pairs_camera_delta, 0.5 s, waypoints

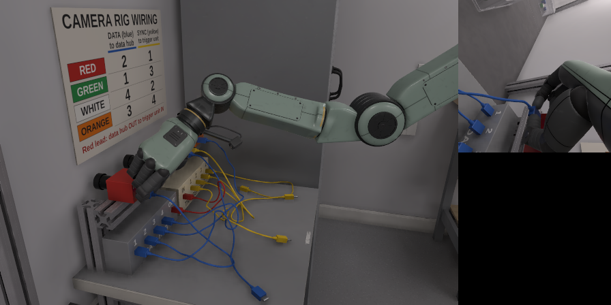R -173 87 737, -55 75 36, -29 23 -93, 3, tips 23 40 128, 25 70 131, 8 54 77, -13 51 68. Camera 512, 0 -93 -36

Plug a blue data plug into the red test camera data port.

position x=-14 y=-2 z=+5 rotation rx=-0.4 ry=-0.1 rz=+0.3 grip=-3 thumb thumb_x=+2 thumb_y=+24 thumb_z=-14 index index_x=+4 index_y=-24 index_z=-15 middle middle_x=+0 middle_y=+0 middle_z=-1 ring ring_x=+0 ring_y=+0 ring_z=-1
